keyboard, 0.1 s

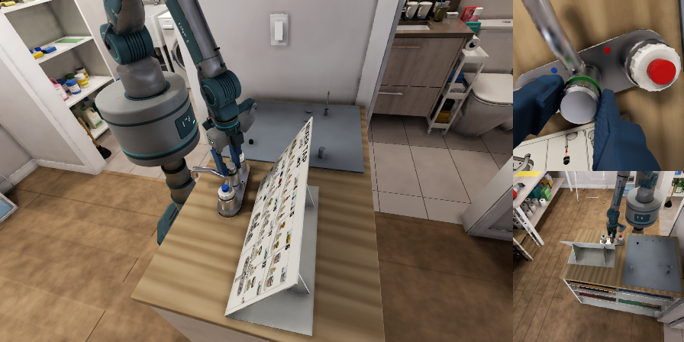R -108 517 560, 0 100 0, 72 0 69, 35. Base. Camera 615, -6 70 71, 100 8 0

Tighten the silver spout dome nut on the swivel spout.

> d1 s1 e4 x7
